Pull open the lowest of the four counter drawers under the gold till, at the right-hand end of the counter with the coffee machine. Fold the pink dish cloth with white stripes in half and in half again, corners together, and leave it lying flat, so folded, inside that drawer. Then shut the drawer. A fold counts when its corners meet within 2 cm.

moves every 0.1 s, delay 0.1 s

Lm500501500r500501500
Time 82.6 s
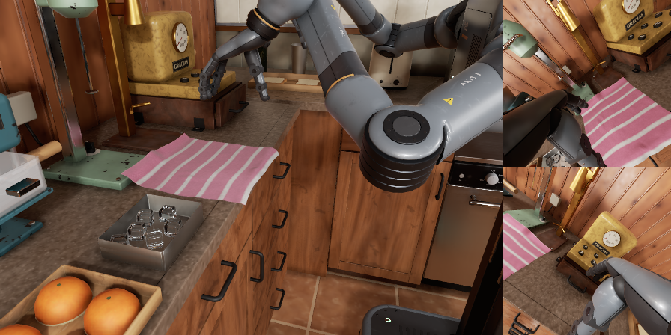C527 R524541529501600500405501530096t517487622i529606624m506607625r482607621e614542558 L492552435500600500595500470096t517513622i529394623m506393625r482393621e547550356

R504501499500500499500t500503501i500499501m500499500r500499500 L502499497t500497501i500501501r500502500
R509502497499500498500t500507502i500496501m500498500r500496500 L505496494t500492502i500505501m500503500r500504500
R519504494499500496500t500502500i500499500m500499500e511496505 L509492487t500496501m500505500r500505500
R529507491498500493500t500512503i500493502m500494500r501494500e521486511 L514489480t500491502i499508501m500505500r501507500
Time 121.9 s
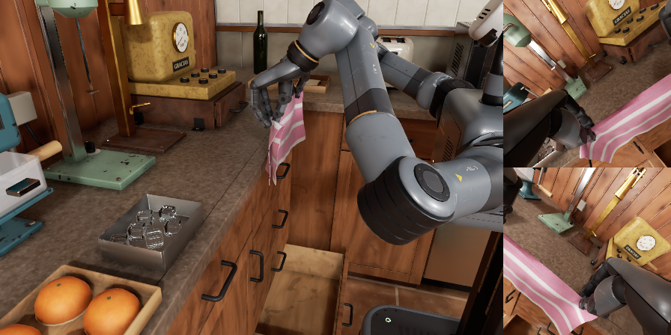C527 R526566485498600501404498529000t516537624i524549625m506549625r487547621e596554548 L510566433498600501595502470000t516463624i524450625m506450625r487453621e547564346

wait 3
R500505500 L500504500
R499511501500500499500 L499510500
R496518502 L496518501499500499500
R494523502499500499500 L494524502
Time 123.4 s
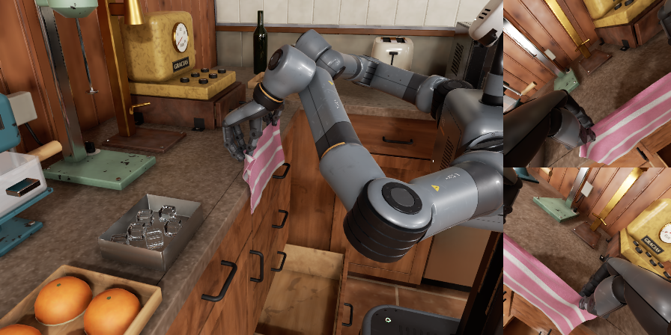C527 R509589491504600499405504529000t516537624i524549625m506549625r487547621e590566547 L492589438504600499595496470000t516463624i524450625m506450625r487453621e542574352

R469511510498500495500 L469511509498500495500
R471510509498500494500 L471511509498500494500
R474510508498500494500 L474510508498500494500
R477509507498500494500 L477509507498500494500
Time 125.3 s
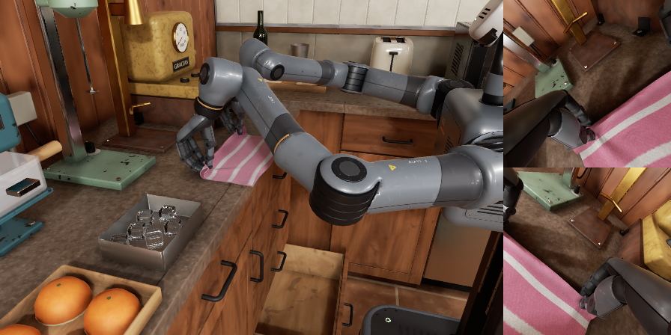C527 R487597497523597493407524528000t516539623i524553625m506554624r487554621e579566534 L471597445523597493593476471000t516461623i524446625m506446624r487446621e535574372

R500500500m500507500 Lt501505500i501494499m500494500
Ri500504500m500503500 Lt500503500i500497500m500498500
Ri500499500m500500501
Rt500496500i500502500m500502500r500504500 Lt500503500i500498500m500497500r500497500
Rt500497500 L500499500i500498500
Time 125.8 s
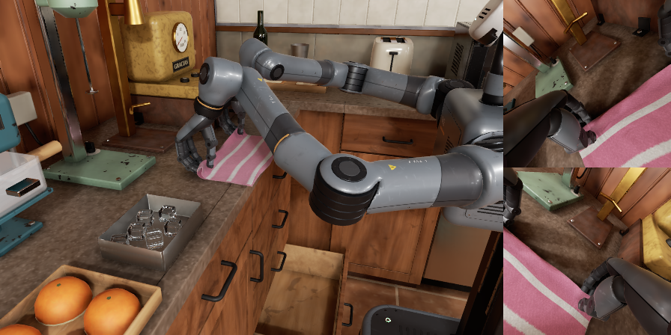C527 R487597497523597493407524528008t517535624i525559625m506559625r486559621e578566534 L471597445523597493593476471008t517465623i525440625m506441624r486441621e535574372

R499499500m500502500 L499499500m500498500
Lr500499500
Rt500497500i500502500m500503500r500502500 Lt500503500i500497500m500498500r500497500
Rt500496500i500503500m500503500r500503500 Lt500504500i500496500m500497500r500496500
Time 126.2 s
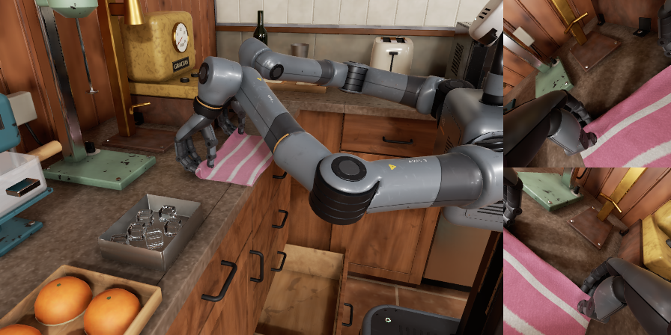C527 R487597497523597493407524528014t517532624i525562625m506562625r486562621e578566533 L471597445523597493593476471014t517468623i525438625m506438624r486438621e534574372

R500499500m500503500 L500499500
hold
Rt500498500i500502500m500502500r500502500 L500499500t500502500i500498500m500497500r500498500
R500498500t500496500i500504500m500504500r500504500 L500497500t500504500i500497500m500496500r500496500
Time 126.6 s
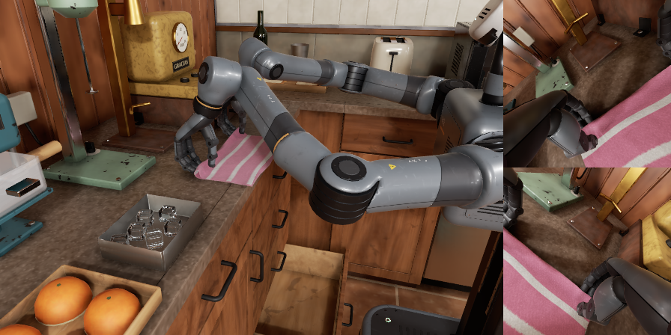C527 R487597497523597493407524528020t517528624i525565625m506565625r486565621e578566533 L471597445523597493593476471021t517472623i525435625m506435624r486434621e534574372

R500495500t500498500i500503500m500502500r500503500 L500495500t500503500m500497500r500498500
R501489500500500501500t500494500i501507500m500506500r499507500 L501490500t500506500i501494500m500494500r499494500
R503484499500500502500t500498500i500502500m500502500r500502500 L503484499501500502500t500502500i500498500m500498500r500498500
R508479498501500505500t500493500i501506500m500507500r499506500 L508478498502500505500t500507500i501493500m500494500r499493500e503491489
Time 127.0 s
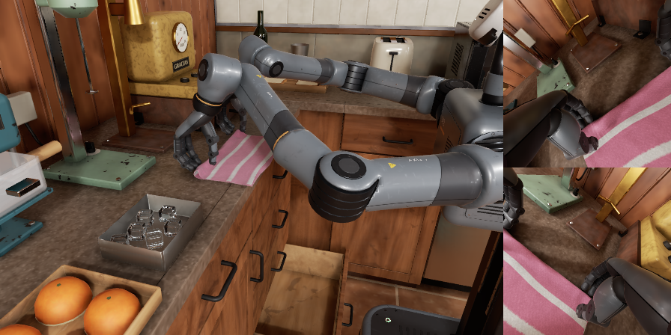C527 R487593497522597493407523528030t516524624i526570625m506570625r485571621e578565533 L471593445523597493593476471030t517476623i526430625m506430624r485430621e534572372

R514475496503500507500t500498500i500501500m500502500r500501500 L514475496502500508500t500502500i500498500m500498500r500498500
R518475495503500509500t500495500i500504500m500505500r500504500 L518475494503500509500t500505500i500496500m500495500r500496500
R519479494503500510500i500503500r500503500e515493516 L518479494503500510500m500497500
R515486495503500508500e513494513 L514485495502500508500i500498500r500498500
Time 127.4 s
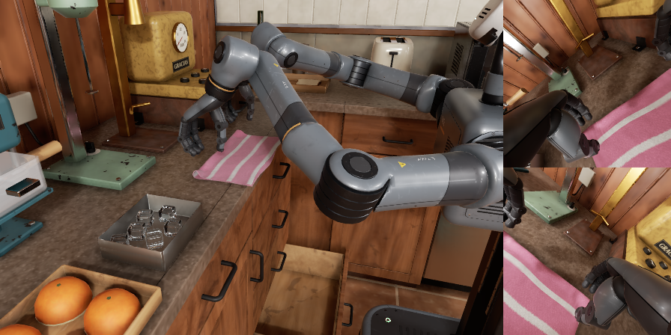C527 R493583495511599497405511529038t516519624i526574625m506575625r485574621e584562540 L477583443511599497595489471039t517481623i526426625m506425624r485425621e537570364

R510491497502500505500 L510491497502500505500
R504496499500500503500 L504496499
R501499500500500501500
hold
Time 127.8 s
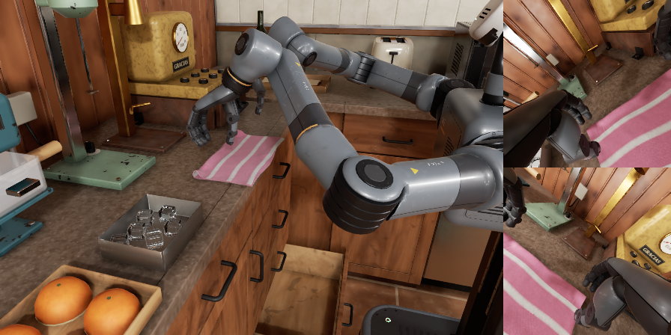C527 R496580494503600499404503529042t516518624i526576625m506576625r485576621e586561542 L480580442504600500595496470042t517482623i526424625m506424625r485424621e538570361

hold
R500499499500502500500 L500499492
R500498500500505501500 L499498482
R500497500501510502500 L498497468
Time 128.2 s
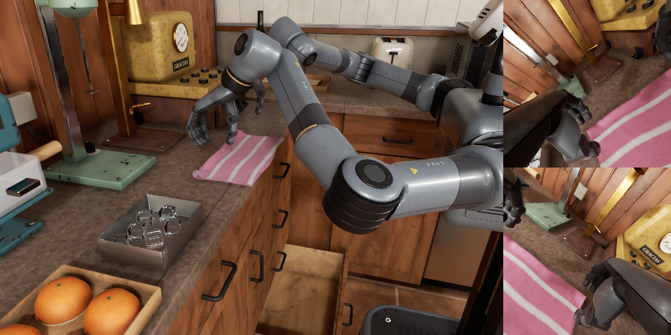C527 R496580495503600499405503533042t516518624i526576625m506576625r485576621e586561541 L480580438504600499595496470042t517482623i526424625m506424625r485424621e539570358

R501496499501514502500 L497497456
R502495497502517502500 L500497447
R503496496502520503500 L505496445500500500500e529493460
R505498493501523502500 L516496455
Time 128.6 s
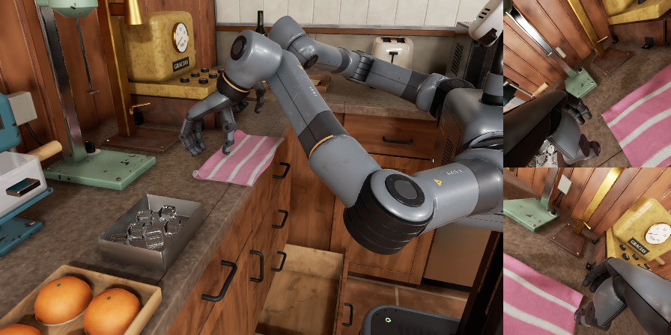C527 R496578494500600501415499552042t516518624i526576625m506576625r485576621e583559538 L479579420504600500595496470042t517482623i526424625m506424625r485424621e549569343

R507501490500524501500e490488483 L528498467
R509504485500525500500e492479480 L539500480
R511506482500526499500e492477477 L547500489500500500500
R512507481499527499500e492478474 L551500493
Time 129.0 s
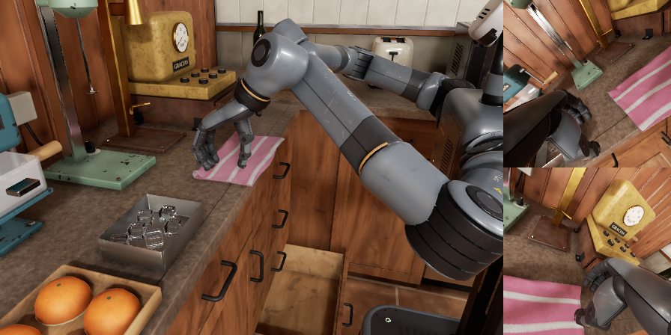C527 R500579488499600502444498583042t516518624i526576625m506576625r485576621e579552529 L496578407503600500595497470042t517482623i526424625m506424625r485424621e566562329

R511507480499527500500e492479472 L551501494
R505508480499527500500e491483467 L545503494
R499508479499526501500e491483462 L537504492500500498500
R491510478499526503500e491487456 L525506489500500497500
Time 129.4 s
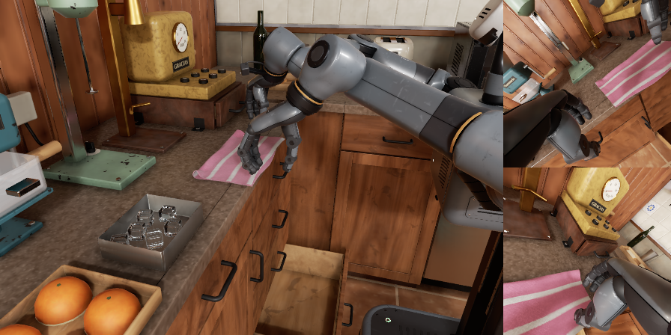C527 R503583479499600500481499598042t516518624i526576625m506576625r485576621e575543515 L515580404504600499595496470042t517483623i526424625m506424625r485424621e592543325

R484511477499526504500e489495450 L514507486500500497500
R481512478499523504500e490503450 L507508486
R481510481500519504500e492507450 L503508487499500498500
R486507488500514503500e495509460 L501505491499500498500
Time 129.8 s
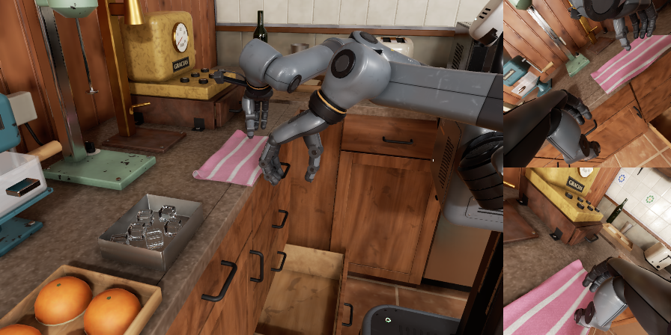C527 R496587470494600501513500599042t516518624i526576625m506576625r485576621e571544492 L520583398507600499595493470042t517483623i526424625m506424625r485424621e604537326

R491504493499509502500e498508473 L500503495
R496502497499504501500 L500501498500500499500
R499500499500501501500 L501500499
hold
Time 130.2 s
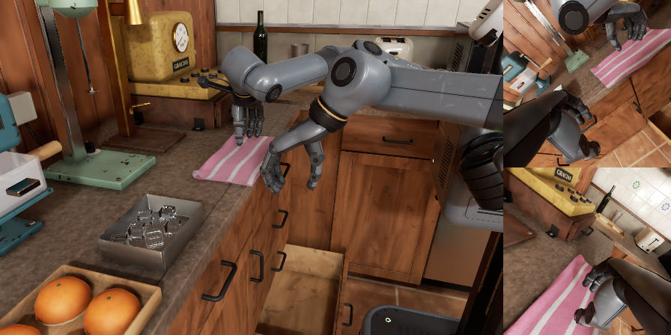C527 R493589467492600501525501597042t516518624i526576625m506576625r485576621e570546485 L520584396509600498595491470042t517483623i526424625m506424625r485424621e605537327

hold
R500506500
R500512500e500499501
R500517501e501497500
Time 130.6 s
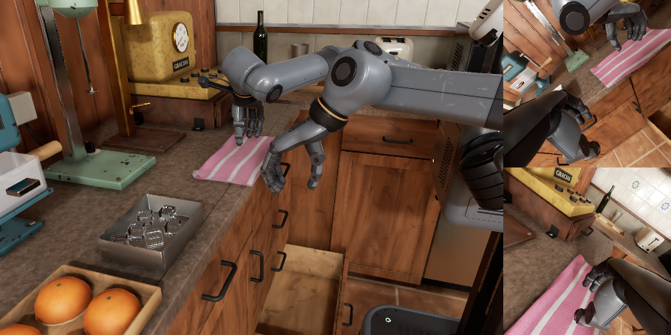C527 R493590467492600501525501597042t516518624i526576625m506576625r485576621e570546485 L520584396509600498595491471042t517483623i526424625m506424625r485424621e605537327

R500518501e501498499
R501517500e500499499
R501513500e500499500
R500509500
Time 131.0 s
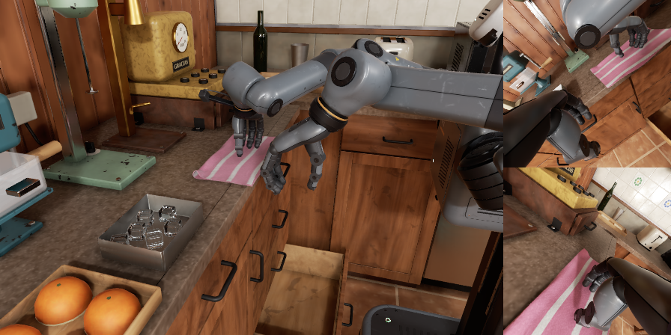C527 R493598467491600501525501597042t516518624i526576625m506576625r485576621e571545485 L520584396509600498595491471042t517483623i526424625m506424625r485424621e605537327

R500506500
hold
hold
Rt500504500i500497500m500499501r500497500
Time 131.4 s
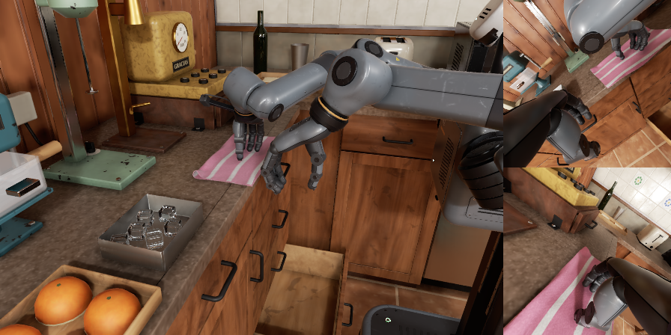C527 R493599467491600502525500597042t516518624i526576625m506576624r485576621e570546485 L520584396509600498595491471042t517483623i526424625m506424625r485424621e605537327

Rt500506500i500495500m500496501r500495500
Rr500495500
Rt500505500i500495500m500496501r500495500
Rt500504500i500495500m500496501r500495500
Rt500504500i500495500m500496501r500495500
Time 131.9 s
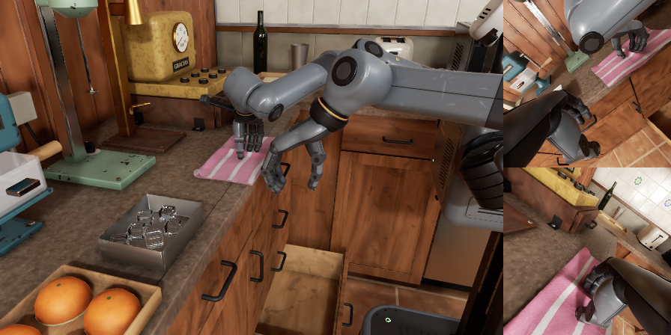C527 R493599468491600502525500597031t516524624i526570625m506572624r485570621e570546485 L520584396509600498595491471042t517483623i526424625m506424625r485424621e605537327

Rt500504500i500495500m500496500r500495500
Rt500504500i500495500m500496500r500495500
Rt500505500i500495500m500496501r500494500
Rt500505500i499495500m500496501r500494500
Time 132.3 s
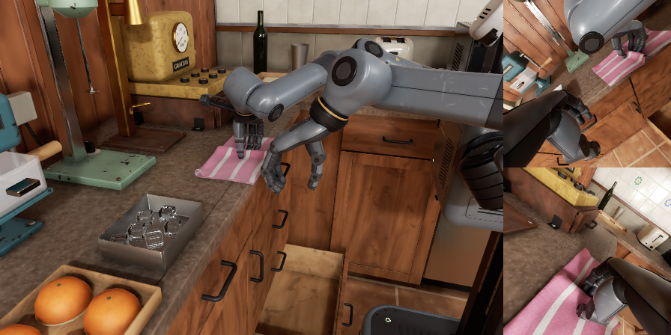C527 R493599467491600502525501597020t516528624i525563625m506566624r486562621e570546485 L520584396509600498595491471042t517483623i526424625m506424625r485424621e605537327

Rt500505500i499494500m500496501r501494500
Rt500506500i499494500m500496501r501494500
Rt500506500i499494500m500496501r501494500
Rt500506500i499494500m500496501r501494500
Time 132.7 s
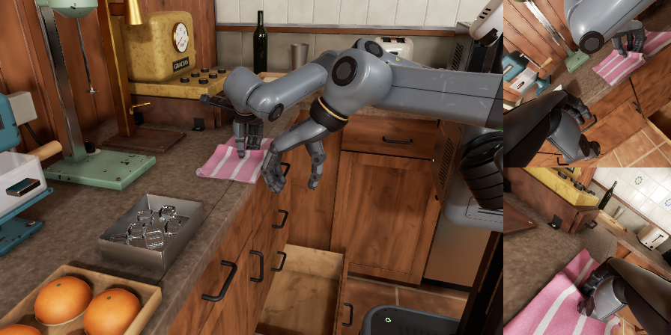C527 R493599467491600502525501597009t516533624i524557625m506560624r487556621e570546485 L520584396509600498595491471042t517483623i526424625m506424625r485424621e605537327

Rt500506499i499493499m500496500r501494500
Rt500507499i499493498m500496500r500495499
Rt500505499m500496500
Rt501502499i500498499m500496500
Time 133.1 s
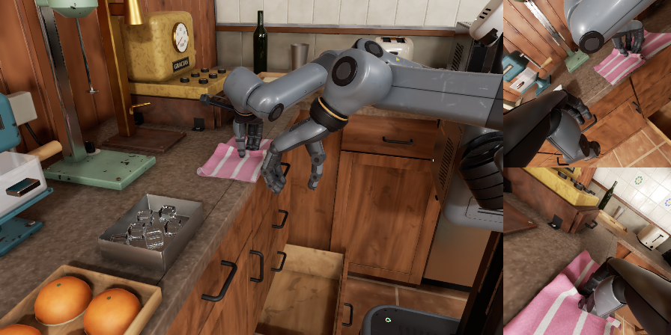C527 R493599467491600501525501597001t516536624i524553625m506555624r487549621e570546485 L520584396509600498595491471042t517483623i526424625m506424625r485424621e605537327

Rm500496500r500499500
Rt501503499m500500501
Rt502517495i499491497m500498499
Rt504529488i499484493m500495497
Rt505538481i498478489m500491495
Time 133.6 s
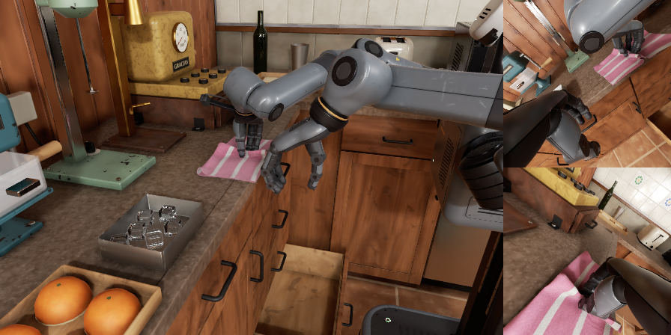C527 R493599467491600501525501597000t517537624i524552625m506553624r487548621e570546485 L520584396509600498595491471042t517483623i526424625m506424625r485424621e605537327

hold
L499500501
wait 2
R500502500
R500499500
R500494500
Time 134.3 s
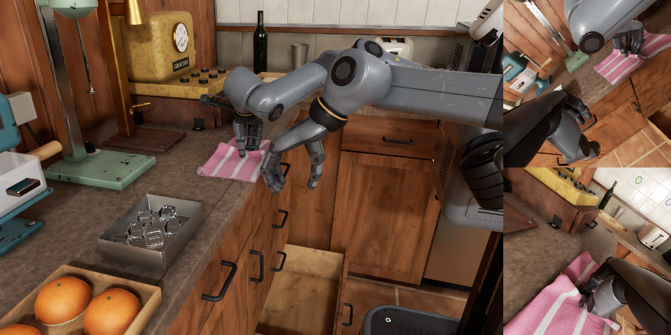C527 R493599467491600501525501597000t516538624i524552625m506553624r487548621e570546485 L520584396509600498595491471042t517483623i526424625m506424625r485424621e605537327

R500489500
R501482500
R501478500
R501475500
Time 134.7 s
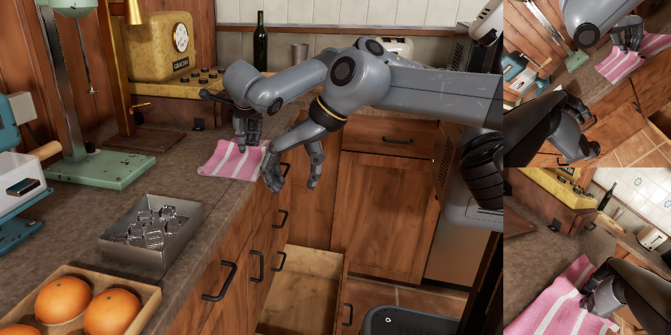C527 R493592467491600501525501597000t515538624i524552625m506553624r487548621e571544484 L520584396509600498595491471042t517483623i526424625m506424625r485424621e605537327

R502472499
R503470499
R504469499499500500500e507488492
R505469499497501501500e508485494
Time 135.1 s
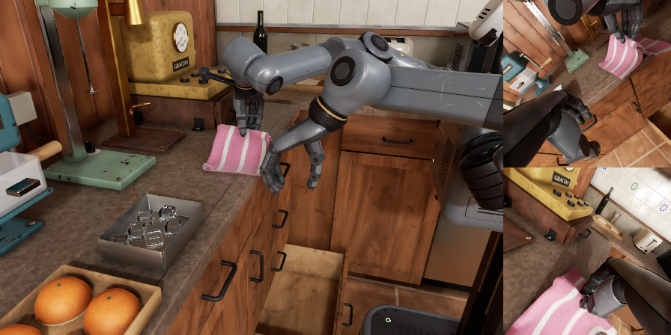C527 R494581467491600501525501597000t515538624i524552625m506553624r487548621e573540481 L520584396509600498595491471042t517483623i526424625m506424625r485424621e605537327

R506470499495501502500e509484499
R507471500493501502500e509483504
R507473500491501502500e510482505
R507476500492501502500e510482504
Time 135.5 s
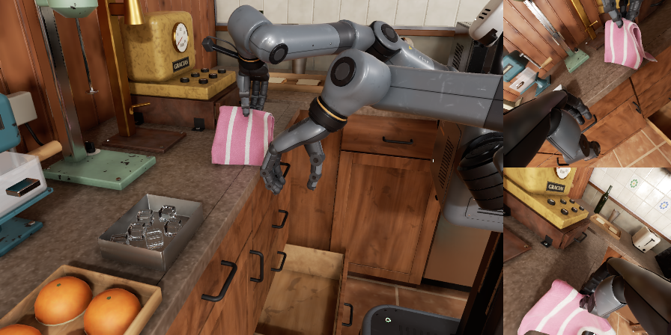C527 R496568466489599492526510596000t515539623i524552625m506553624r487548621e578532482 L520584396509600498595491471042t517483623i526424625m506424625r485424621e605537327

R507480500493501502500e509485505
R505485499495501501500e505492504
R503491500497500500500e502496502
R501496500e501498501
